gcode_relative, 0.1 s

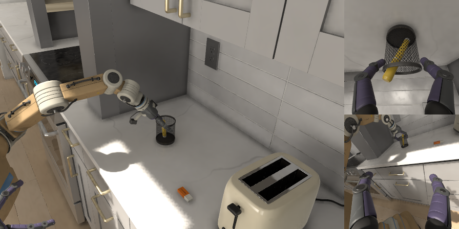R 341 -27 110, 36 90 -26, 82 -43 -37, 126, tips 0 -74 146, 0 74 147. L 599 479 80, 49 39 -78, -62 79 0, 80, tips 0 51 146, 0 -45 147. Camera 797 -495 741, -15 84 -53, 98 19 3

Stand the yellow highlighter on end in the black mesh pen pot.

T2 G91 G1 X0.0 Y0.0 Z0.0 A0.0 B0.0 C0.0 S57.0
T2 M100 (thumb) 0.0 -6.3 -1.0
T2 M100 (index) 0.0 8.4 -2.3
